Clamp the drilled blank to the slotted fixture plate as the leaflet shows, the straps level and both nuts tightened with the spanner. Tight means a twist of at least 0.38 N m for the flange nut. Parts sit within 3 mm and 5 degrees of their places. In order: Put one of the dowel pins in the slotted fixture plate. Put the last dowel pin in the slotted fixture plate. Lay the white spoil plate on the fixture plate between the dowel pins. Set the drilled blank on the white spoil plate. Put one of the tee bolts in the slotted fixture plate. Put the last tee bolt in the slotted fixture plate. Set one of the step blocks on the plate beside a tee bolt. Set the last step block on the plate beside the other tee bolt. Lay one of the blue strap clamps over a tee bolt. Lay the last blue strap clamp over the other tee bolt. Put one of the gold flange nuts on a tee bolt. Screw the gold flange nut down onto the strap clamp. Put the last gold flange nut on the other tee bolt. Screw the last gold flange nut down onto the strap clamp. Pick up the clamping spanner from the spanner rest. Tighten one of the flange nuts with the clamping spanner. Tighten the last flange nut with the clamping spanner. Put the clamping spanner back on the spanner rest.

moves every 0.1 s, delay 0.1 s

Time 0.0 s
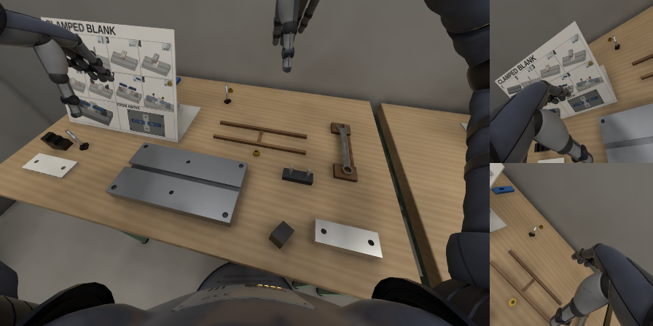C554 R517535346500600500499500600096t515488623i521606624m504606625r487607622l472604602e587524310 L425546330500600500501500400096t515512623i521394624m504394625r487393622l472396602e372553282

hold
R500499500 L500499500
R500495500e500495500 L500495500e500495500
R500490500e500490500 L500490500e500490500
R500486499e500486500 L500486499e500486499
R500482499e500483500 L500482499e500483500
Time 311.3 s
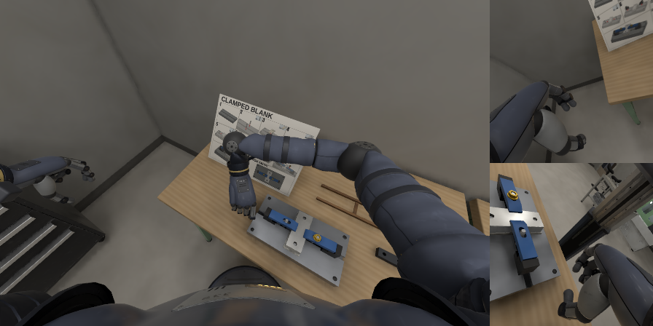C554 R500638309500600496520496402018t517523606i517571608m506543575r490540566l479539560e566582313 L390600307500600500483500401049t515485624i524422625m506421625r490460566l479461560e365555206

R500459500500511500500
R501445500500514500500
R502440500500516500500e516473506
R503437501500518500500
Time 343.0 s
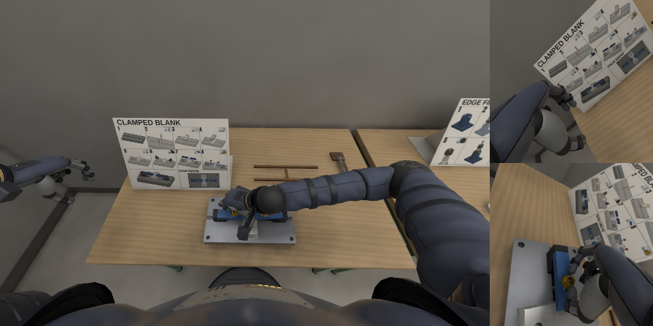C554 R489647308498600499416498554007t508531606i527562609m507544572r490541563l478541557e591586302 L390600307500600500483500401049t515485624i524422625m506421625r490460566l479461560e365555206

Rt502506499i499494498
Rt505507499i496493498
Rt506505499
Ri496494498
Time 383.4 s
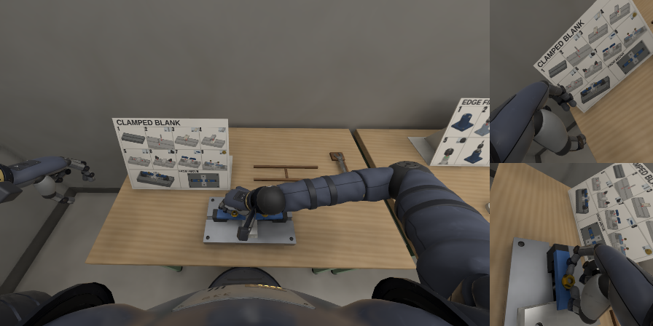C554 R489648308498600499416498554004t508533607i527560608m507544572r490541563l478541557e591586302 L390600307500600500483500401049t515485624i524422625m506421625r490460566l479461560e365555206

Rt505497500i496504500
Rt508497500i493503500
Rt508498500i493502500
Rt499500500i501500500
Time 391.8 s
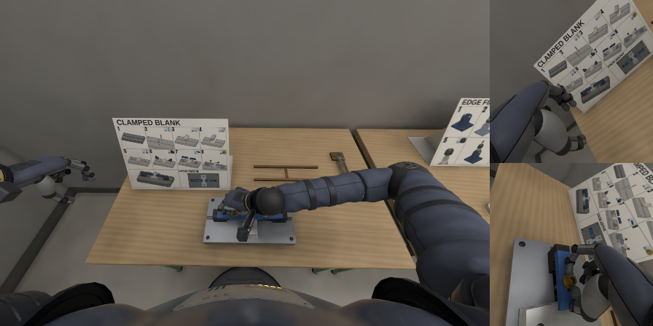C554 R489648308498600499416498554002t506534607i529559608m507544571r490541564l478540558e591587302 L390600307500600500483500401049t515485624i524422625m506421625r490460566l479461560e365555206

Rt506503499i496496498
Rt506503498i495497498
Rt507502498i495498498
Rt508502498i495498498
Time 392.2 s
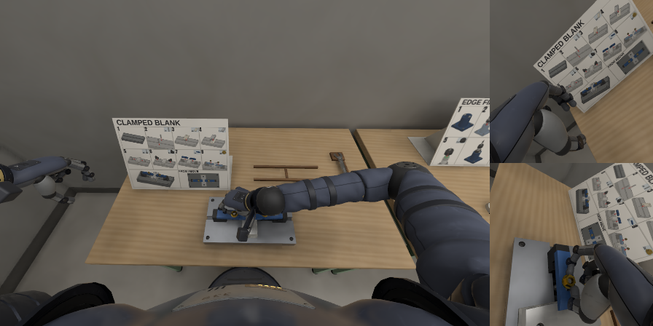C554 R489648308498600499416498554003t509534607i526560608m507544571r490541564l478540558e591587302 L390600307500600500483500401049t515485624i524422625m506421625r490460566l479461560e365555206

Rt508502498i494497498
Rt508502498
Rt507503498
Rt505497499i499501500
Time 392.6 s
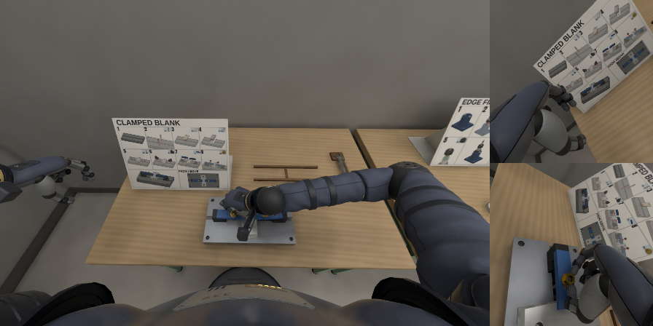C554 R489648308498600499416498554005t515532607i519562608m507544571r490541564l478540558e591586302 L390600307500600500483500401049t515485624i524422625m506421625r490460566l479461560e365555206

Rt504497499i499504500
Rt504496499i499506500
Rt499498499i501505500
Rt494499500i507501500
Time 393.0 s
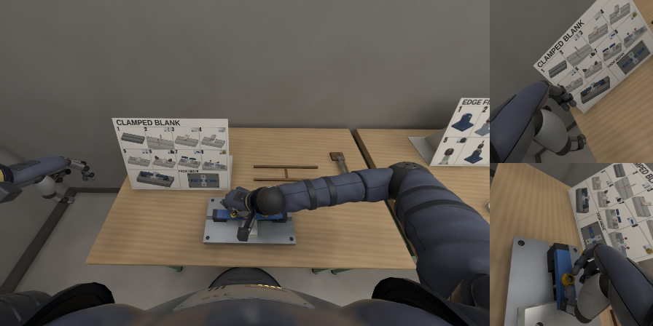C554 R489649308498600499416498554010t518529607i518565608m507544571r490541564l478540558e591587302 L390600307500600500483500401049t515485624i524422625m506421625r490460566l479461560e365555206

Rt489501500i511497500
Rt488503500i511495500
Rt493504500i506495500
Rt499506499i500494499
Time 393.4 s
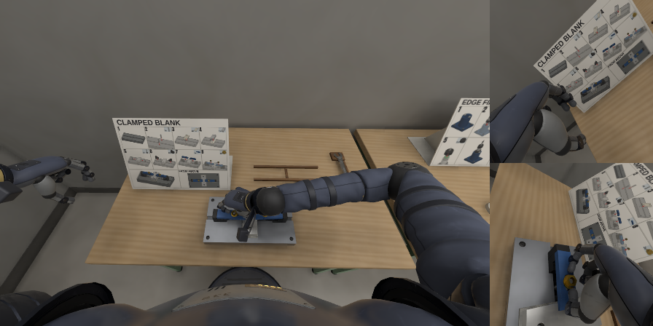C554 R489648308498600499416498554010t508529607i528564608m507544571r490541564l478540558e591587302 L390600307500600500483500401049t515485624i524422625m506421625r490460566l479461560e365555206

Rt504507499i497493498
Rt505507499i496493498
Rt505504500i497496499
Rt505503499i496496499
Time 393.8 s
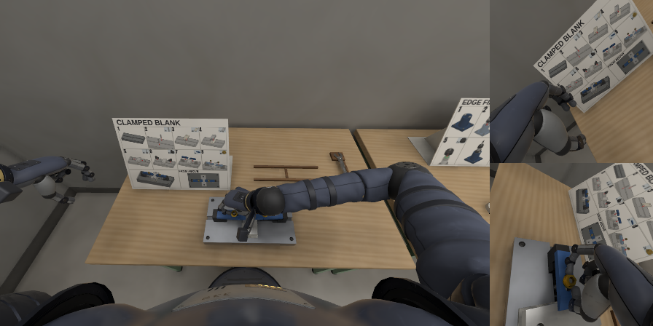C554 R489648308498600499416498554002t507534607i529559608m507544571r490541564l478540558e591587302 L390600307500600500483500401049t515485624i524422625m506421625r490460566l479461560e365555206

Rt506503498i495497498
Rt507502498i495497498
Rt508502498i495497497
Rt509502498i495497498
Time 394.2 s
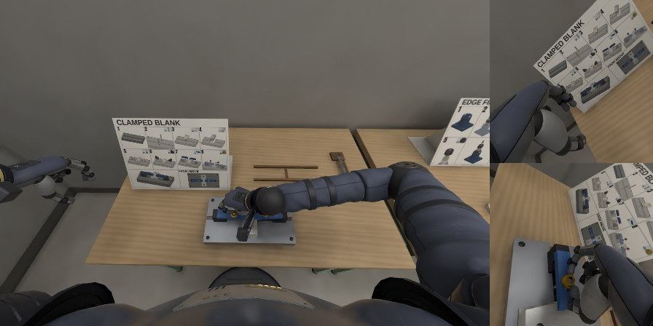C554 R489648308498600499416498554004t510534607i524561608m507544571r490541564l478540558e591587302 L390600307500600500483500401049t515485624i524422625m506421625r490460566l479461560e365555206

Rt509502498i495496498
hold
Rt506504497
Rt504498499i499503500
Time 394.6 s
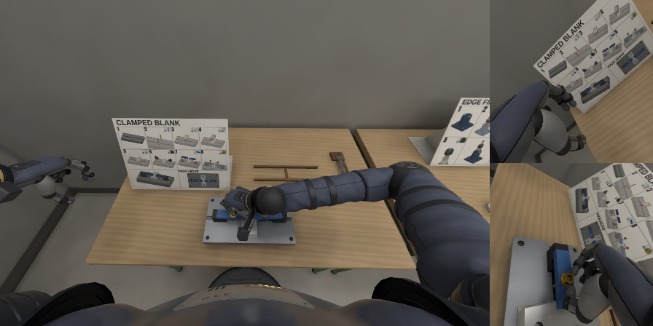C554 R489648308498600499416498554006t516532607i518562608m507544571r490541564l478540558e591586302 L390600307500600500483500401049t515485624i524422625m506421625r490460566l479461560e365555206

Rt503496499i499505500
Rt501496500i500505500
Rt495498500i505503500
Rt489500500i510499500
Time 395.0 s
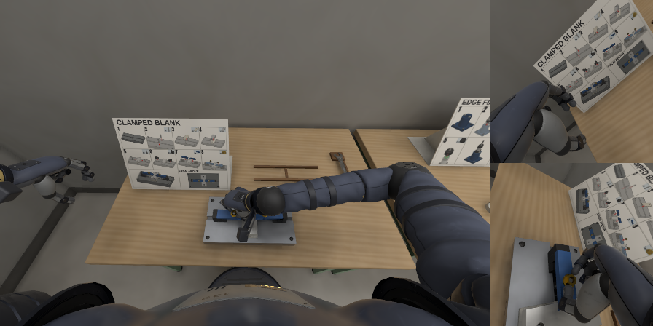C554 R489648308498600499416498554012t519528607i518566608m507544571r490541564l478540558e591587302 L390600307500600500483500401049t515485624i524422625m506421625r490460566l479461560e365555206

Rt486502500i512496500
Rt490504500i508495500
Rt496505500i502494499
Rt503507499i498493498
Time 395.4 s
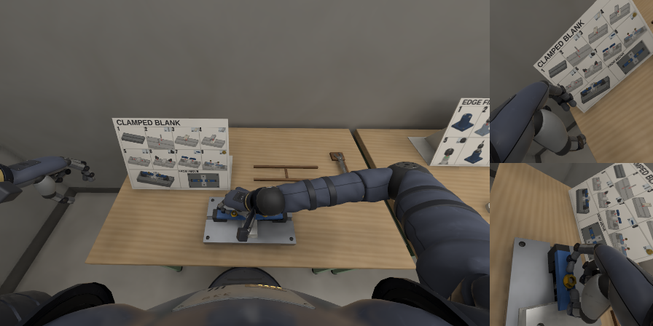C554 R489648308498600499416498554008t505530607i530563608m507544571r490541564l478540558e590587302 L390600307500600500483500401049t515485624i524422625m506421625r490460566l479461560e365555206

Rt505508499i496493498
Rt505505499
Rt505503499i496496499
Rt506503498
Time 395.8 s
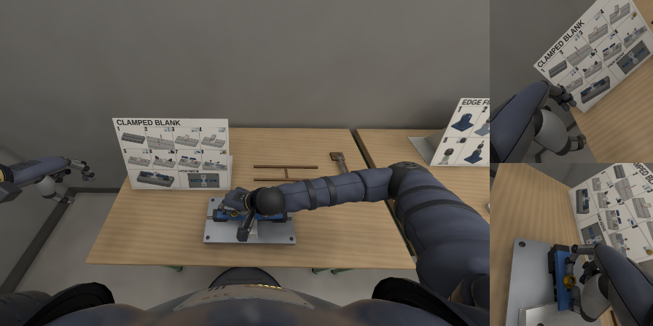C554 R489648308498600499416498554002t507534607i529559608m507544571r490541564l478540558e590587302 L390600307500600500483500401049t515485624i524422625m506421625r490460566l479461560e365555206

Rt507502498i495497498
Rt507503498i494497497
Rt508502498i493497497
Rt508503498i494495497
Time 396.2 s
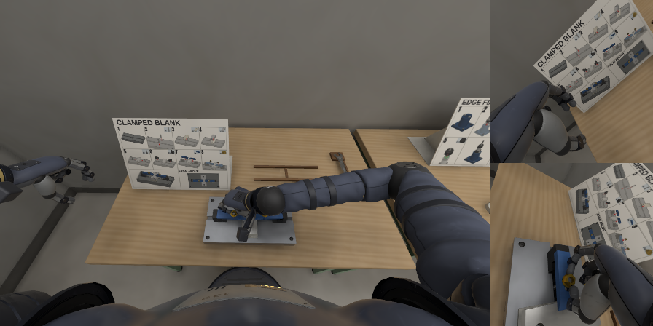C554 R489648308498600499416498554005t511533607i524563609m507544571r490541564l478540558e591587302 L390600307500600500483500401049t515485624i524422625m506421625r490460566l479461560e365555206

Rt507503497
Rt506504497
Rt503498499i499500500
Rt502497499i499504500
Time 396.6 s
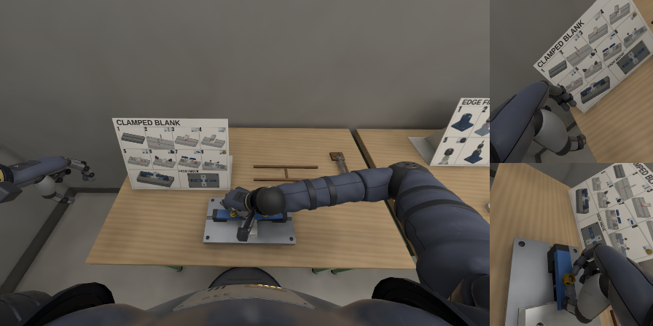C554 R489648308498600499416498554007t518531607i518563608m507544571r490541564l478540558e591587302 L390600307500600500483500401049t515485624i524422625m506421625r490460566l479461560e365555206

Ri499505500
Rt497498500i503504500
Rt491500500i508500499
Rt487502500i512497499
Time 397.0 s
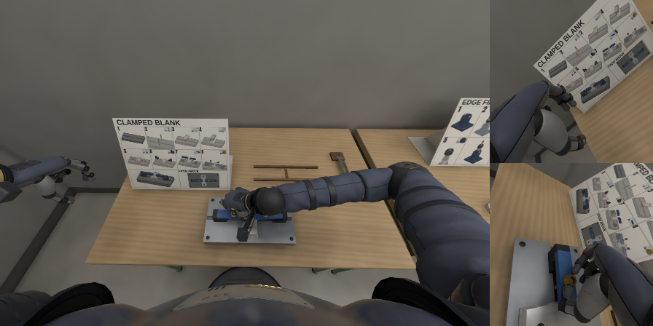C554 R489648308498600499416498554012t518528606i519567608m507544571r490541564l478540558e591587302 L390600307500600500483500401049t515485624i524422625m506421625r490460566l479461560e365555206

Rt488503500i510496500
Rt494504500i505495500
Rt500506499i499493499
Rt504507499i496492498
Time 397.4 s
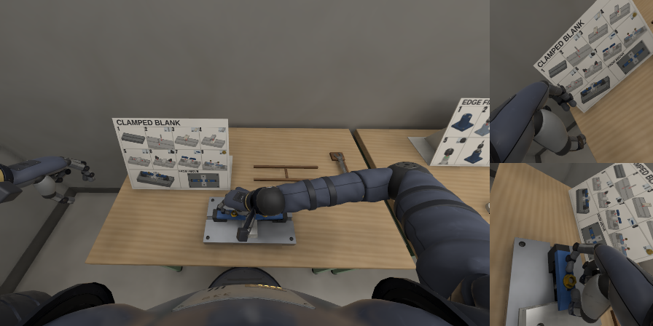C554 R489648308498600499416498554006t505531606i530562608m507544571r490541564l478540558e591587302 L390600307500600500483500401049t515485624i524422625m506421625r490460566l479461560e365555206

Rt506506499i496494498
hold
Rt506503499i496496498
Rt506502499i495497498
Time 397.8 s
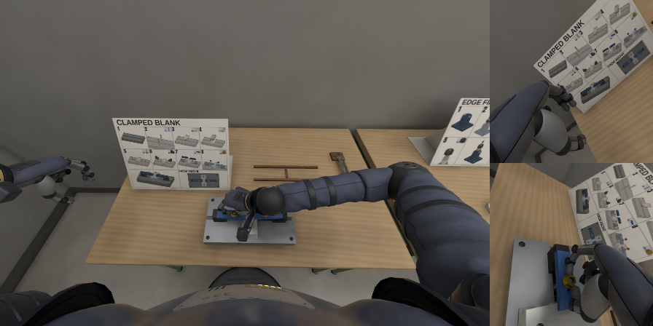C554 R489648308498600499416498554002t507534607i528559608m507544571r490541564l478540558e590587302 L390600307500600500483500401049t515485624i524422625m506421625r490460566l479461560e365555206

Rt507502498i494497498
Rt508502498i495497498
Rt509502498i495496498
Rt508502498i495496498
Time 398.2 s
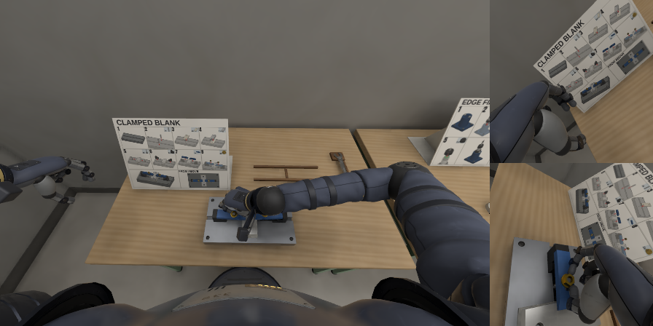C554 R489648308498600499416498554004t512533607i523562608m507544571r490541564l478540558e591586302 L390600307500600500483500401049t515485624i524422625m506421625r490460566l479461560e365555206

Rt508503498
Rt505498499i498500499
Rt503497499i499503500
Rt502496499i499506500
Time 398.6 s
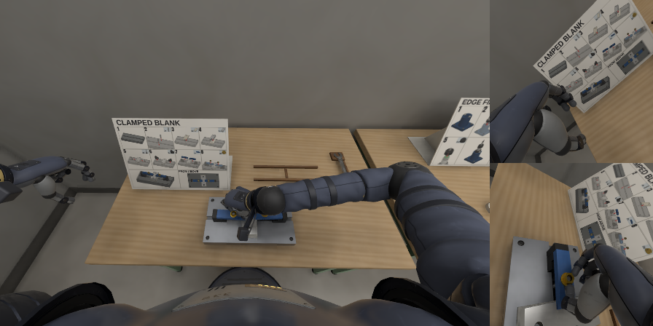C554 R489648308498600499416498554007t518531607i518562608m507544571r490541564l478540558e590587302 L390600307500600500483500401049t515485624i524422625m506421625r490460566l479461560e365555206

Rt499497500i501505500
Rt494499500i506502500
Rt489501500i511498500
Rt487503500i512495500
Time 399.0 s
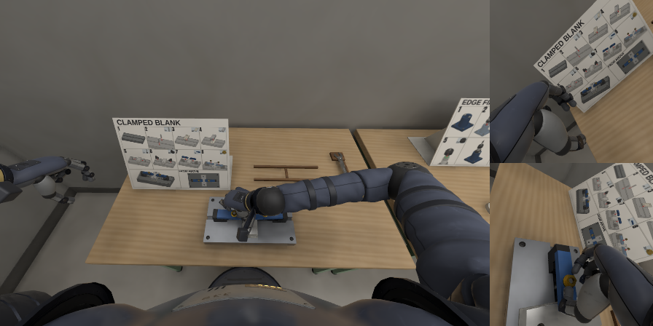C554 R489648308498600499416498554013t517528606i519567608m507544571r490541564l478540558e591587302 L390600307500600500483500401049t515485624i524422625m506421625r490460566l479461560e365555206

Rt491504500i507495500
Rt497505500i501494499
Rt503507499i497493498
Rt505507499i496493498
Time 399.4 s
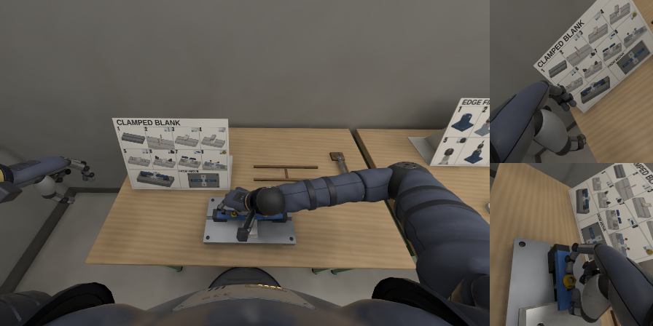C554 R489648308498600499416498554006t505532606i530562608m507544571r490541564l478540558e591587302 L390600307500600500483500401049t515485624i524422625m506421625r490460566l479461560e365555206

Rt505504499
Ri496496499
Rt506503499i495497498
Rt507503498i495497497
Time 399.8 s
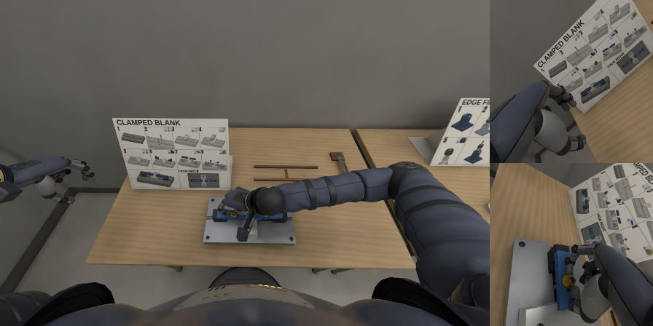C554 R489648308498600499416498554003t508534607i528560609m507544571r490541564l478540558e590587302 L390600307500600500483500401049t515485624i524422625m506421625r490460566l479461560e365555206

Rt508502498i495497497
Rt508502498i494497497
Rt509502498
Ri496496498
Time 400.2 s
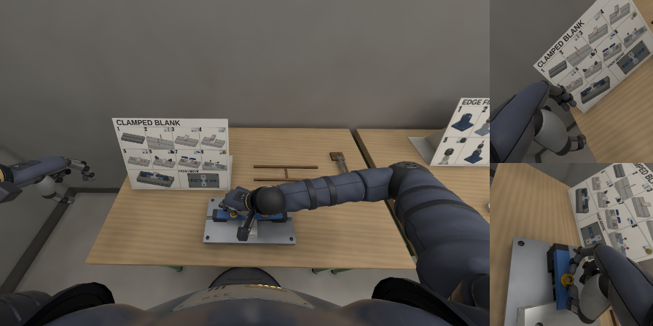C554 R489648308498600499416498554005t513533607i521562608m507544571r490541564l478540558e591586302 L390600307500600500483500401049t515485624i524422625m506421625r490460566l479461560e365555206

Rt507503498
Rt504498499i499502500
Rt503496499i499505500
Rt501496499
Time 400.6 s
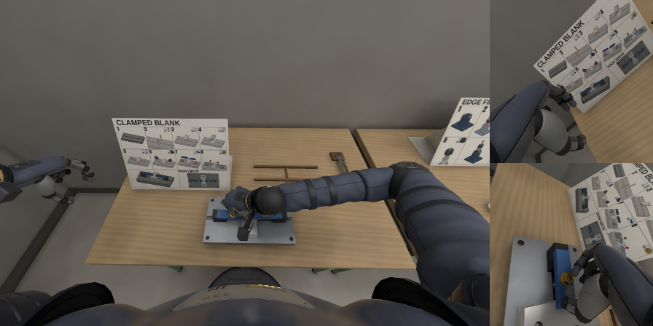C554 R489648308498600499416498554007t518531607i518563608m507544571r490541564l478540558e590587302 L390600307500600500483500401049t515485624i524422625m506421625r490460566l479461560e365555206

Rt496498500i504503500
Rt490500500i509500500
Rt487502500i512497500
Rt489503500i509495500
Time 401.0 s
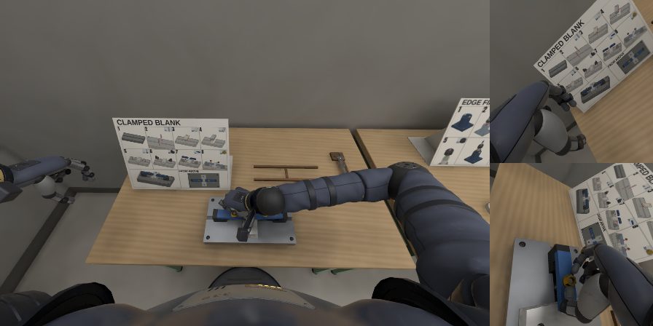C554 R489648308498600499416498554012t515528606i522567608m507544571r490541564l478540558e591587302 L390600307500600500483500401049t515485624i524422625m506421625r490460566l479461560e365555206

Rt495505500i503494500
Rt501507500i498493499
Rt505508499i496493498
Rt506505499
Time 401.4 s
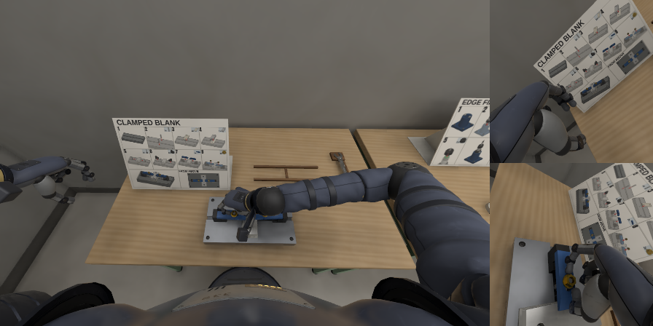C554 R489648308498600499416498554004t505533606i529560608m507544571r490541564l478540558e591587302 L390600307500600500483500401049t515485624i524422625m506421625r490460566l479461560e365555206

Ri497496498
Rt506503499i496496498
Rt506502499i495497498
Rt507502498i494497498
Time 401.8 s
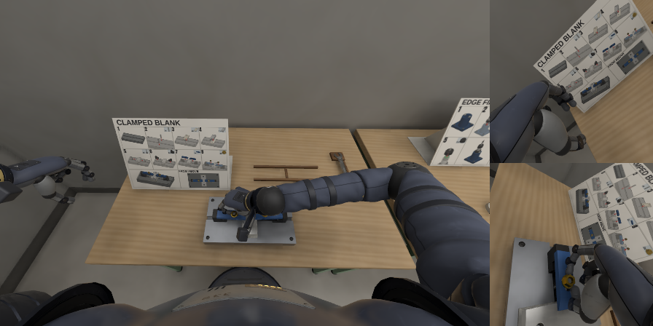C554 R489648308498600499416498554003t508534607i527560608m507544571r490541564l478540558e590587302 L390600307500600500483500401049t515485624i524422625m506421625r490460566l479461560e365555206

Rt508502498i494497498
Rt509502498i495497498
Rt508502498i496496498
Rt507503498
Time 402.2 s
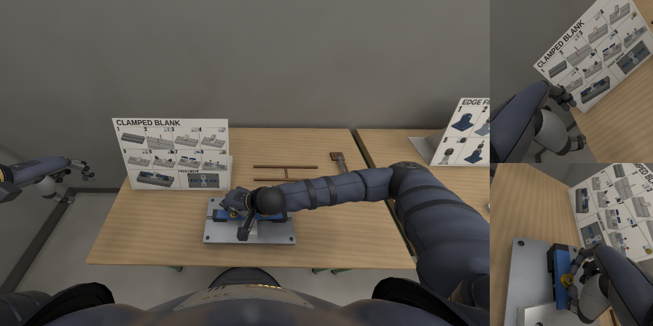C554 R489648308498600499416498554005t514533607i520562608m507544571r490541564l478540558e590586302 L390600307500600500483500401049t515485624i524422625m506421625r490460566l479461560e365555206

Rt505498499i499501500
Rt504497499i500504500
Rt502496499i499506500
Rt498497500i501504500
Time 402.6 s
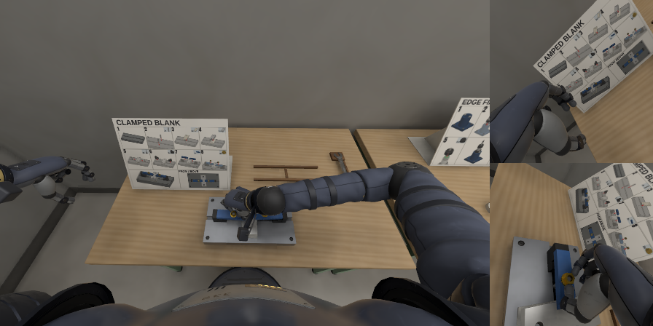C554 R489648308498600499416498554009t519530606i518564608m507544571r490541564l478540558e591587302 L390600307500600500483500401049t515485624i524422625m506421625r490460566l479461560e365555206

Rt492499500i506501500
Rt488502500i512497500
Rt487503500i511496500
Rt492504500i506495499
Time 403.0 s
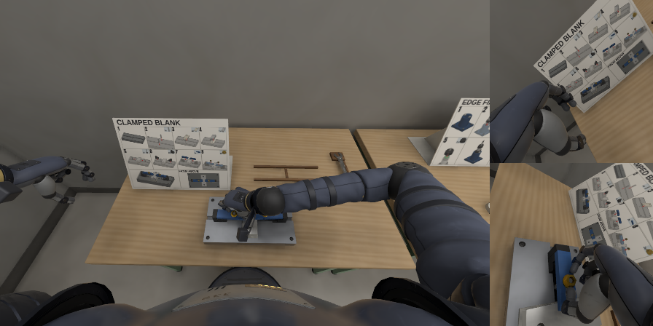C554 R489648308498600499416498554012t512528606i524566608m507544571r490541564l478540558e590587302 L390600307500600500483500401049t515485624i524422625m506421625r490460566l479461560e365555206

Rt499506500i500494499
Rt504507499i497493498
Rt505507499i496493499
Rt505504499i497496499
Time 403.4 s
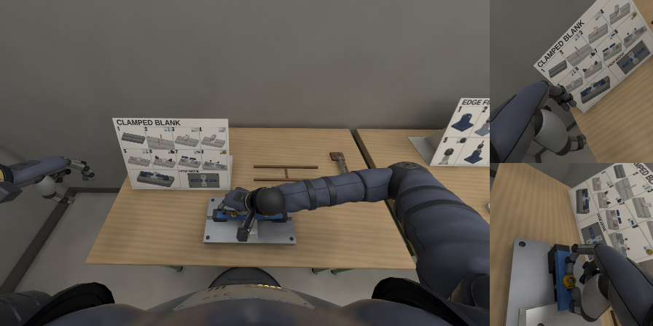C554 R489648308498600499416498554002t506534606i529559607m507544571r490541564l478540558e591587302 L390600307500600500483500401049t515485624i524422625m506421625r490460566l479461560e365555206

Ri496496498
Rt506502498i495497497
Rt507502498i495497497
Rt508502498i495497497
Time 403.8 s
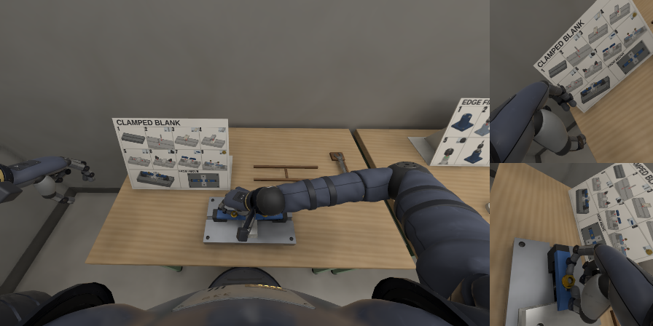C554 R489648308498600499416498554003t509534607i526560608m507544571r490541564l478540558e591587302 L390600307500600500483500401049t515485624i524422625m506421625r490460566l479461560e365555206

Rt508502498i495497498
Rt508502498i495496498
Rt508503498
hold
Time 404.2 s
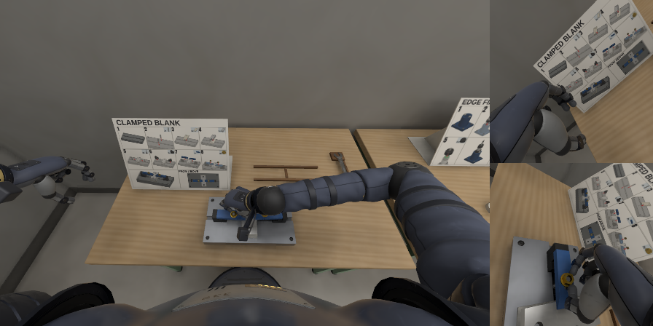C554 R489648308498600499416498554005t513533607i520562608m507544571r490541564l478540558e590586302 L390600307500600500483500401049t515485624i524422625m506421625r490460566l479461560e365555206

Rt504497499i499503500
Rt503496499i499506500
Rt501496499i500506500
Rt495498500i504503500
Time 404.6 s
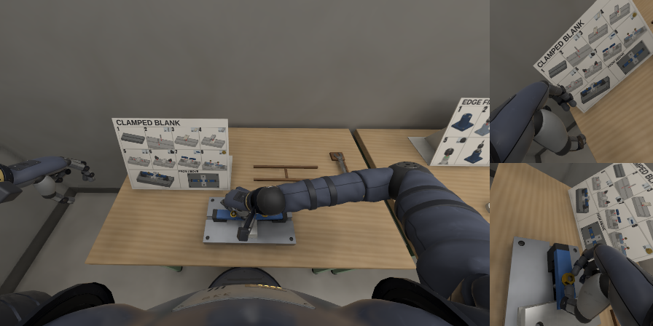C554 R489648308498600499416498554010t519529606i517565608m507544571r490541564l478540558e591587302 L390600307500600500483500401049t515485624i524422625m506421625r490460566l479461560e365555206

Rt490501500i510499500
Rt487503500i512496500
Rt490504500i508495500
Rt496505500i503494499
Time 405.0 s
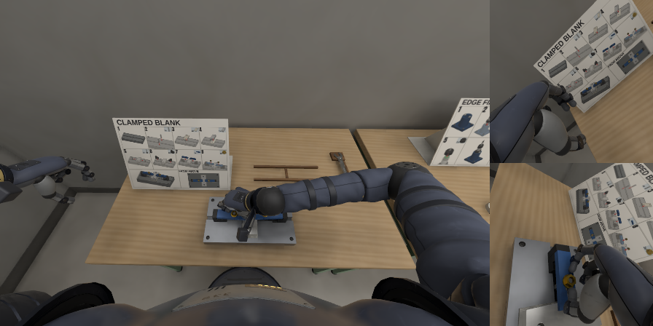C554 R489648308498600499416498554009t508530606i528565608m507544571r490541564l478540558e590587302 L390600307500600500483500401049t515485624i524422625m506421625r490460566l479461560e365555206

Rt502506500i498493499
Rt505507499i496492498
Rt505504499i496495499
Rt505503499
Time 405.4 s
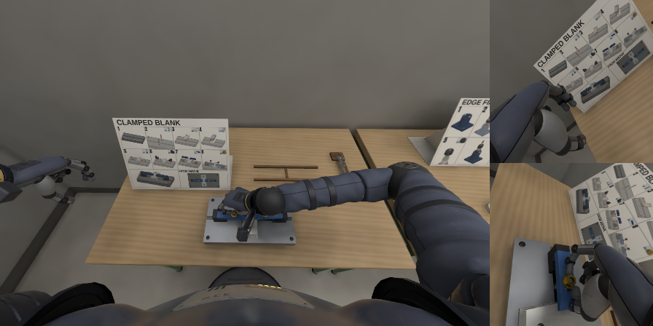C554 R489648308498600499416498554002t506534607i529559608m507544571r490541564l478540558e591587302 L390600307500600500483500401049t515485624i524422625m506421625r490460566l479461560e365555206

Rt506503499i496497498
Rt506503498i495497497
Rt507502498i494497497
Rt508502498
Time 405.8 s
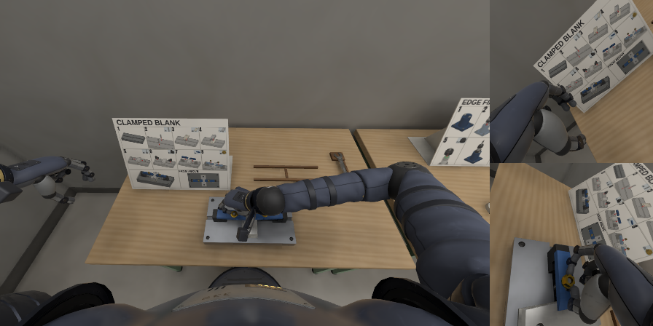C554 R489648308498600499416498554003t509534607i525561608m507544571r490541564l478540558e591587302 L390600307500600500483500401049t515485624i524422625m506421625r490460566l479461560e365555206

Rt509502498i496496498
Rt508503498i496496498
Rt507503498
Rt505498499i498501500
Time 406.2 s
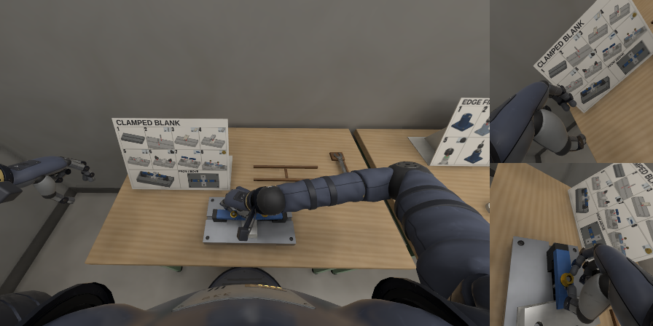C554 R489648308498600499416498554005t514532607i519562608m507544571r490541564l478540558e590586302 L390600307500600500483500401049t515485624i524422625m506421625r490460566l479461560e365555206

Rt504497499i500505500
Rt502496499i499506500
Rt497497500i502504500
R500500500t491499500i508500500
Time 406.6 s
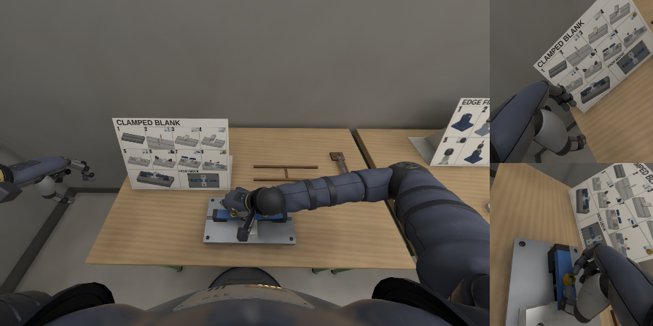C554 R489648308498600499416498554012t519528606i517566608m507544571r490541564l478540558e591587302 L390600307500600500483500401049t515485624i524422625m506421625r490460566l479461560e365555206

Rt487502500i512497500
Rt488503500i511495500
Rt494505500i505495500
Rt500506500i499493499
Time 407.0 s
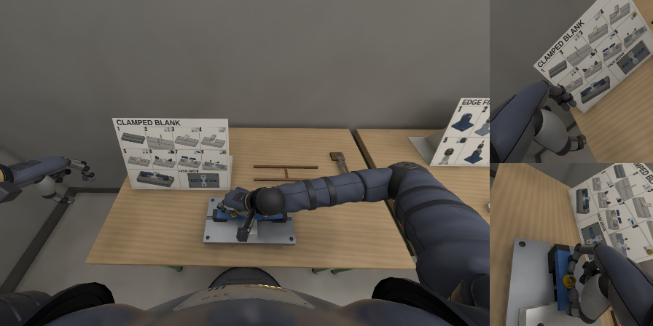C554 R489648308498600499416498554009t506530606i530563608m507544571r490541564l478540558e590587302 L390600307500600500483500401049t515485624i524422625m506421625r490460566l479461560e365555206

Rt505508499i496492498
Rt506506499i496494498
Rt505504499
Ri496497498
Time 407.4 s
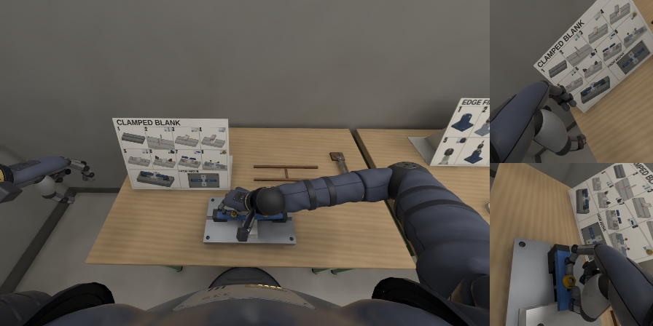C554 R489648308498600499416498554002t507534607i529559608m507544571r490541564l478540558e590587302 L390600307500600500483500401049t515485624i524422625m506421625r490460566l479461560e365555206

Rt506502498i495497497
Rt507502498i494497498
Rt508502498i494497498
Rt509502498i495497498
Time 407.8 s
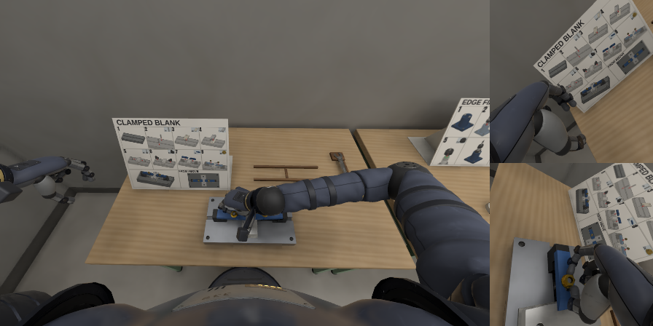C554 R489648308498600499416498554003t510534607i524561608m507544571r490541564l478540558e591587302 L390600307500600500483500401049t515485624i524422625m506421625r490460566l479461560e365555206

Rt509502498i496496498
hold
Rt505498499i498501500
Rt504497499i499503500
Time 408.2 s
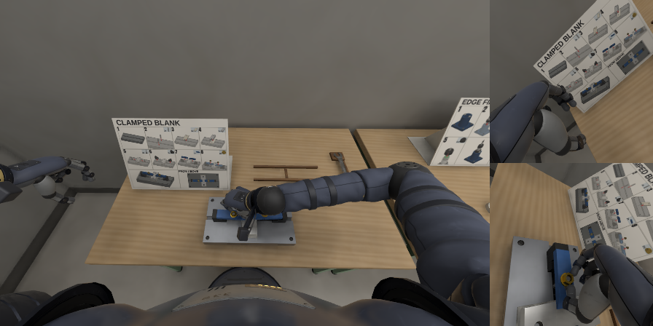C554 R489648308498600499416498554006t516532607i518562608m507544571r490541564l478540558e590586302 L390600307500600500483500401049t515485624i524422625m506421625r490460566l479461560e365555206

Rt503496499i499506500
Rt499497500i501504500
Rt494499500i506502500
Rt488501500i510498500
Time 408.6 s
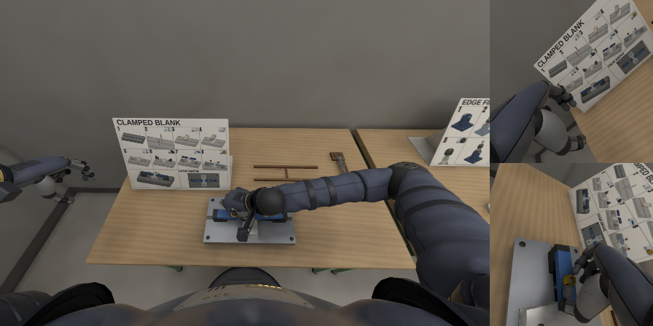C554 R489648308498600499416498554012t519528606i518567608m507544571r490541564l478540558e591587302 L390600307500600500483500401049t515485624i524422625m506421625r490460566l479461560e365555206

Rt487503500i512496500
Rt491504500i507495500
Rt498505500i502494499
Rt503507499i497493498
